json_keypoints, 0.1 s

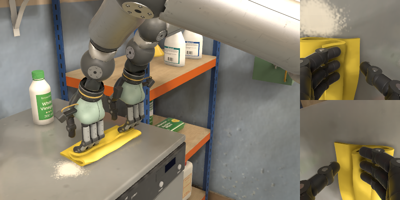R 634 129 896, 33 -3 -94, -94 9 -33, 31, tips 0 -25 145, 23 23 147, 0 23 146, -23 24 147. L 655 283 896, 39 -3 -92, 92 -9 39, 31, tips 0 25 145, 23 -23 146, 0 -24 147, -23 -23 147. Camera 80 813 1293, 51 -78 -35, -83 -55 0
{"right": {"points": [594.0, 132.7, 1009.1, 657.7, 126.8, 904.4, 609.9, 131.4, 887.4], "thumb": [0.0, -25.4, 145.0], "index": [23.0, 23.2, 146.6], "middle": [0.0, 23.3, 146.4], "ring": [-23.0, 23.7, 146.8]}, "left": {"points": [608.4, 286.5, 1006.8, 678.2, 280.7, 906.1, 631.7, 285.1, 886.4], "thumb": [0.0, 24.9, 144.9], "index": [23.0, -23.2, 146.4], "middle": [0.0, -23.6, 146.6], "ring": [-23.0, -23.2, 146.7]}}

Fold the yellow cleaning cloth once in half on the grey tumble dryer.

{"right": {"points": [587.9, 132.3, 1021.3, 652.3, 126.4, 916.9, 603.8, 131.1, 899.6], "thumb": [0.0, -26.1, 144.9], "index": [23.0, 23.6, 146.6], "middle": [0.0, 23.7, 146.4], "ring": [-23.0, 23.8, 146.7]}, "left": {"points": [602.9, 286.9, 1020.3, 673.3, 281.1, 919.9, 626.1, 285.5, 899.8], "thumb": [0.0, 25.5, 144.9], "index": [23.0, -23.6, 146.4], "middle": [0.0, -24.1, 146.6], "ring": [-23.0, -23.6, 146.7]}}
